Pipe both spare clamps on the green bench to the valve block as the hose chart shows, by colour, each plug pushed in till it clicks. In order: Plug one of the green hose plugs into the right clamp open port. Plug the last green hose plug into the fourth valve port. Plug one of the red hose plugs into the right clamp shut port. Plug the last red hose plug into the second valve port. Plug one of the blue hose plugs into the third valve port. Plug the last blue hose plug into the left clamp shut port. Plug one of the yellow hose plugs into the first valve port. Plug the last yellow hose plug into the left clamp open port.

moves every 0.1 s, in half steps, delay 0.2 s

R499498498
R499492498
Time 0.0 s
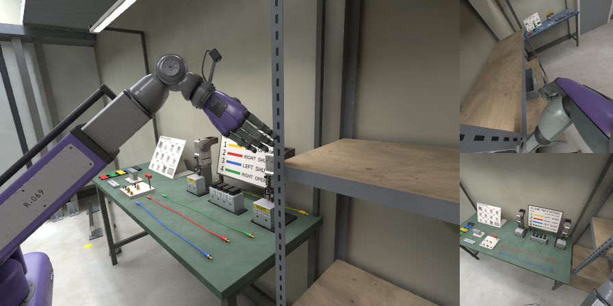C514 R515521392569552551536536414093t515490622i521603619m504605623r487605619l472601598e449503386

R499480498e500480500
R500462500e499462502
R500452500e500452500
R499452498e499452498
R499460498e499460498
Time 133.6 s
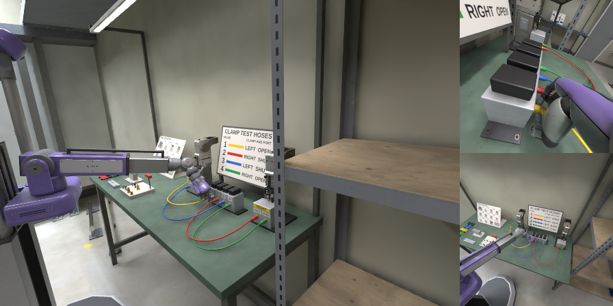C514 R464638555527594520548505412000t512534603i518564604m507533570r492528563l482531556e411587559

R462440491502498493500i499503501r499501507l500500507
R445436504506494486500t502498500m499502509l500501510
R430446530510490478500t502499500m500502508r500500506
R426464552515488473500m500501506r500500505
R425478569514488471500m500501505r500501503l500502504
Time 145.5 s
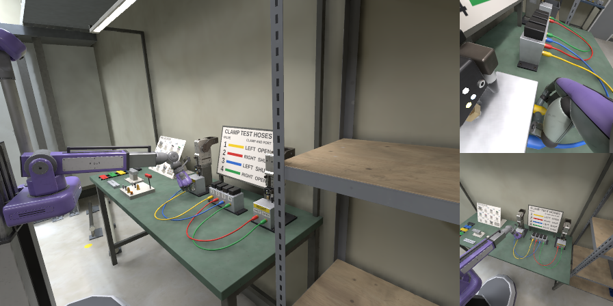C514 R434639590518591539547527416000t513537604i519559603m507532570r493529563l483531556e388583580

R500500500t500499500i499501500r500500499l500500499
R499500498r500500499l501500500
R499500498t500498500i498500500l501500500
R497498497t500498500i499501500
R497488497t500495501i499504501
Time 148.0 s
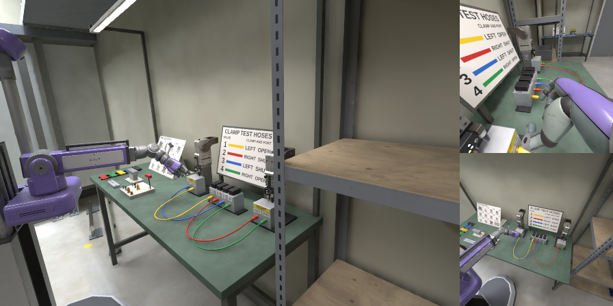C514 R433606576556574537554500416028t516516607i516580606m506536586r491531578l482532570e367570565

hold
hold
hold
hold
hold
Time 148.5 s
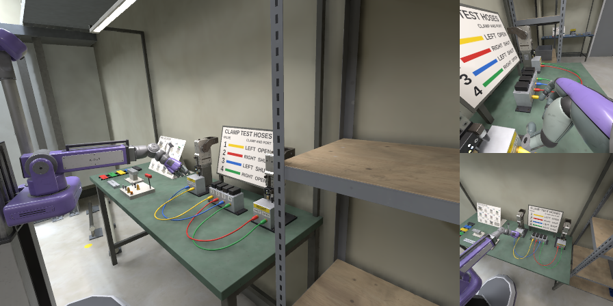C514 R433606576556574537554500416028t516516607i516580606m506536586r491531578l482532570e367570565

done
